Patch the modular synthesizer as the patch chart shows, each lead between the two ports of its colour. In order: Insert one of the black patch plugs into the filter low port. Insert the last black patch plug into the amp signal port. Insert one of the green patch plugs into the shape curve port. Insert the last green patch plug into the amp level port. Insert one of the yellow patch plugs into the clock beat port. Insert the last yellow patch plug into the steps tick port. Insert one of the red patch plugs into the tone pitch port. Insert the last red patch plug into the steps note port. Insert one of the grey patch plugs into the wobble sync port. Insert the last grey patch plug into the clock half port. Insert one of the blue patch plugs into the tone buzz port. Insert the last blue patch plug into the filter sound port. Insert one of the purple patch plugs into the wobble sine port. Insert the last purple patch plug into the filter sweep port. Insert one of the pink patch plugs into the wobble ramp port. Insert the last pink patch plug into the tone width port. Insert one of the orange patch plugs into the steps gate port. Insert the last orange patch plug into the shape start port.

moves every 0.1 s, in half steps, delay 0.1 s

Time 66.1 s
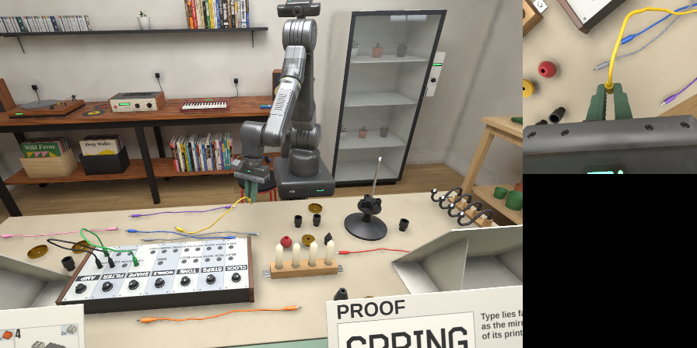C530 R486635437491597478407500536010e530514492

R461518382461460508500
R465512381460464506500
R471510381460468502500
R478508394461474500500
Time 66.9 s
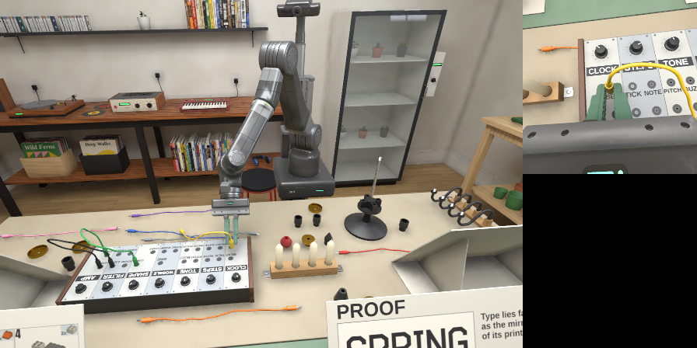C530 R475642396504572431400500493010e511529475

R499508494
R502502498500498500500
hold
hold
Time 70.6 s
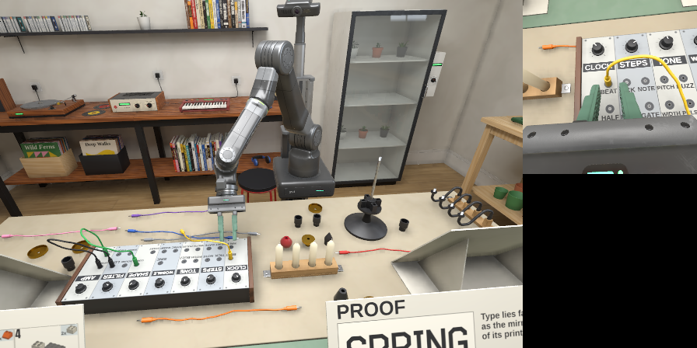C530 R472637403506574433400500491026e512525481

R432496516548490506500
R417506515555490509500
R405506514557494510500
R399502513559496510500
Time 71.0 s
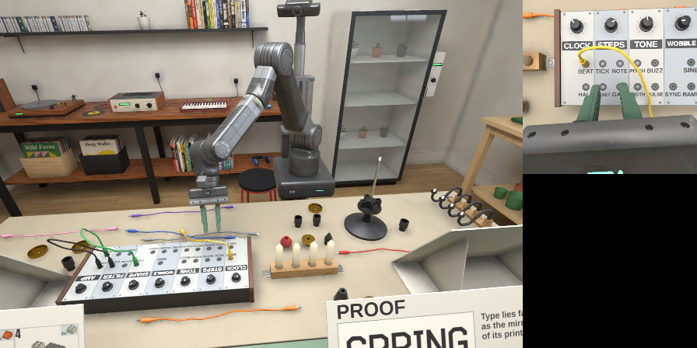C530 R456636407506593465401500484026e507532474

R407498514560498512500
R421494513558498512500
R435498510555498511500
R442508508551498510500
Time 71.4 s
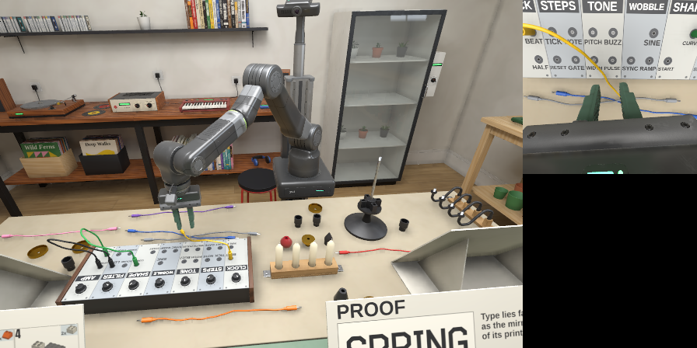C530 R437634411499600508402500482026e498549460

R458522505539498508500
R476528503524500505500
R488520501
R495510497
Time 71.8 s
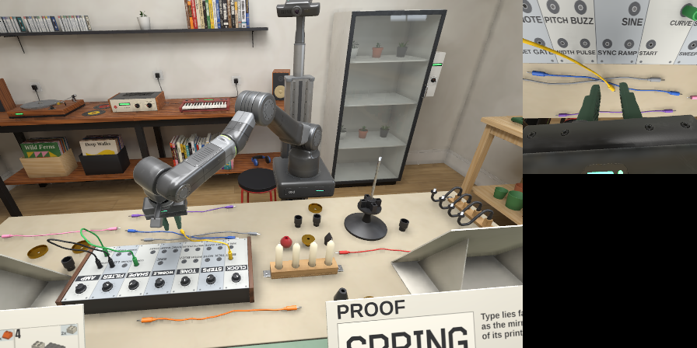C530 R429638413495595531402500482026e494562453

hold
hold
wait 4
R499502494
hold
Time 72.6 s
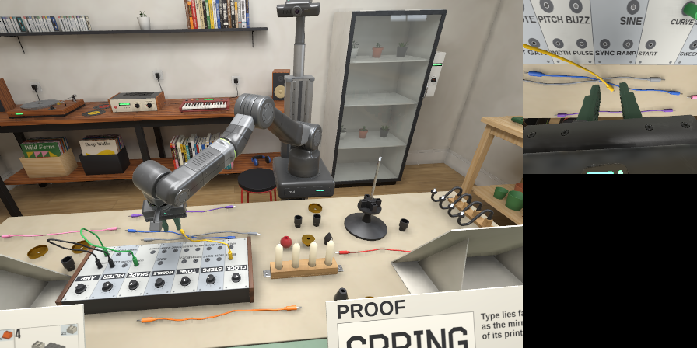C530 R429638413494595531402500482026e494562453

hold
hold
R502498508502490502500
R501496524504482501500
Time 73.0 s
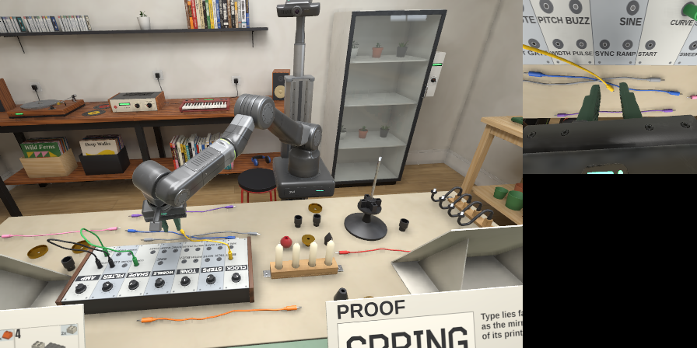C530 R429638414493594532402500479026e495561454

R498502549507474503500
R492514569511468506500
R493528575516464507500
R498540568516466507500
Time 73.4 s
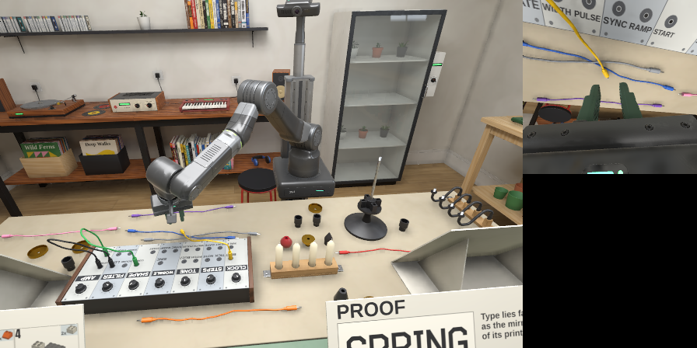C530 R428641429482591537410499457026e497551460

R498548547511476504500
R496546528505488503500
R496532509502496502500
hold
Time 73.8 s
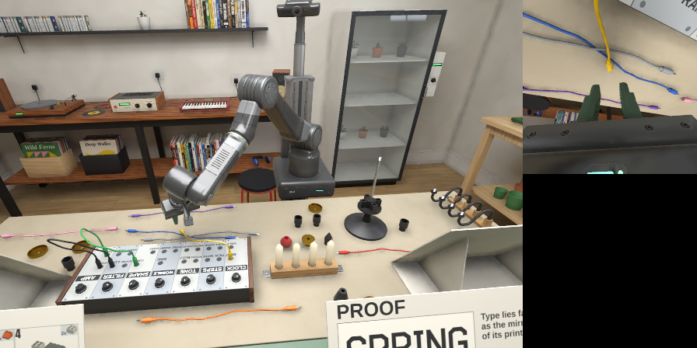C530 R427650436476589539416500446026e497550461

hold
R502500498
R500506498
R496526501498500500500
R493548506496500499500
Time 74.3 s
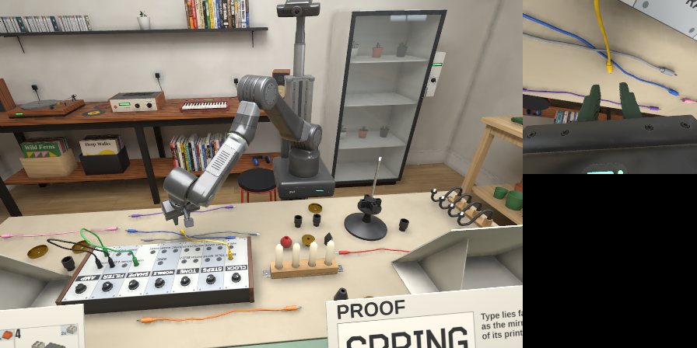C530 R427651436476589539416500446026e496551461

R491556508
R489552506
R494540501
R500530498
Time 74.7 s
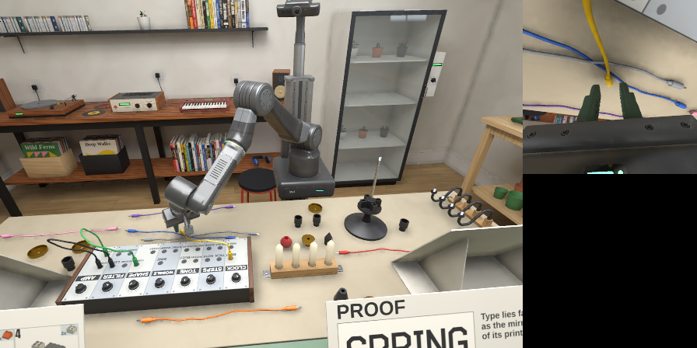C530 R425662439476590537415500447026e493556459

R502518498
hold
hold
hold
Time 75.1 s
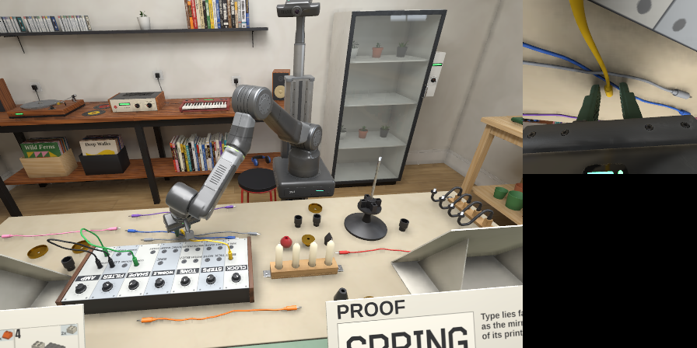C530 R425665439476590537416500446026e492557459

hold
hold
R500500498
hold
hold
hold
R500502498500500500474
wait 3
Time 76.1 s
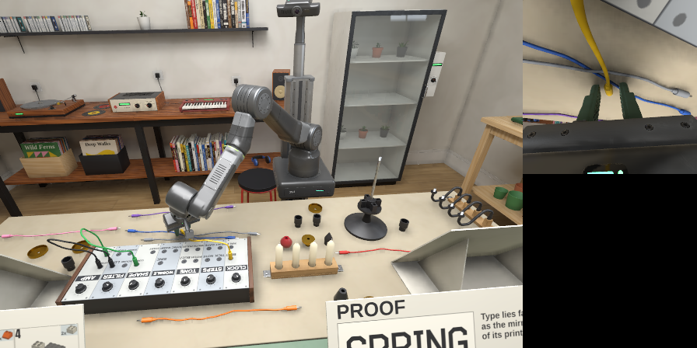C530 R425664439476590537416500446026e492556459

hold
hold
hold
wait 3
R509484492495502497500
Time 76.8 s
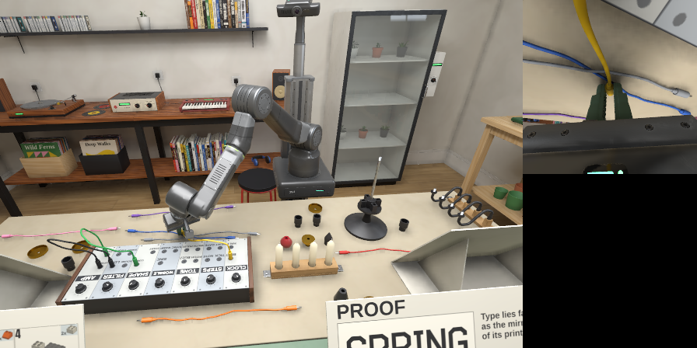C530 R425664439476590537416500446010e492556459

R521464483488506492500
R540456469472514485500
R558456453458520476500
R569440440450522474500
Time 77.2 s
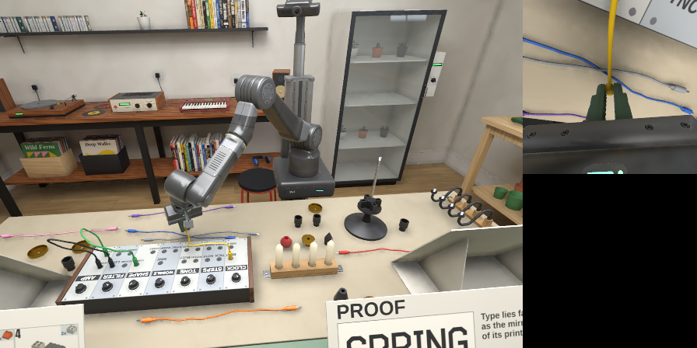C530 R433655433489597520411499455010e496546464

R576426433446522475500
R580430422442522476500
R577444412440522476500
R574460407439522480500
